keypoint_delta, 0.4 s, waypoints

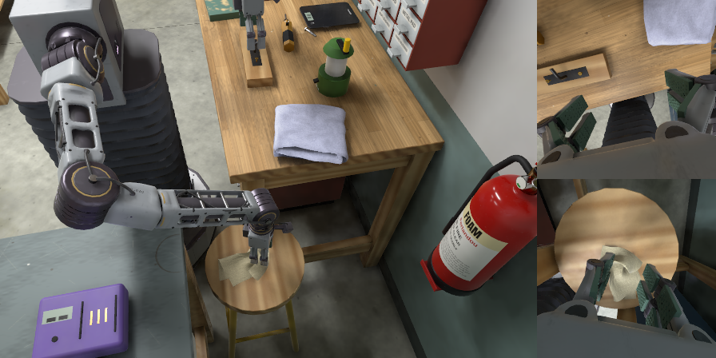R -13 1050 540, 0 100 -1, -20 -1 -98, 49. L -43 658 1031, 0 100 0, 21 0 -98, 112. Camera 1798, 1 79 61, 100 -1 0

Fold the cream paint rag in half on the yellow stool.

R471514470525500485475501517 L500500500500500500500500500
